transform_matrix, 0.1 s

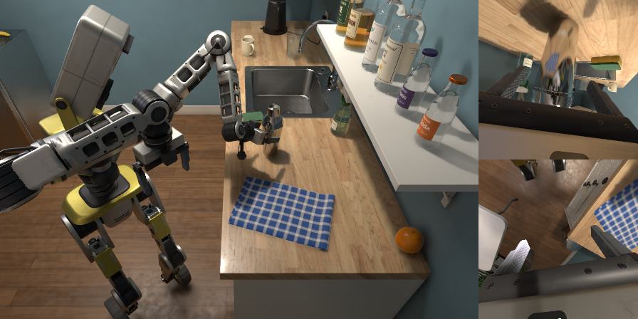R 336 62 1203, 0 0 -100, 0 100 0, 110. L 253 540 1035, -6 85 -53, -100 -8 0, 110. Camera 859 -202 1775, -52 52 -68, 71 71 0
right matrix: -1.000 0.000 0.001 0.336 0.000 1.000 0.001 0.062 -0.001 0.001 -1.000 1.203; gripper: 0.110
left matrix: 0.040 -0.997 -0.065 0.253 -0.529 -0.076 0.845 0.540 -0.848 0.001 -0.531 1.035; gripper: 0.110

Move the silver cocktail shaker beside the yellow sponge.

right matrix: -1.000 0.000 0.001 0.336 0.000 1.000 0.000 0.062 -0.001 0.000 -1.000 1.203
left matrix: 0.040 -0.997 -0.063 0.252 -0.530 -0.075 0.845 0.567 -0.847 0.000 -0.531 1.022
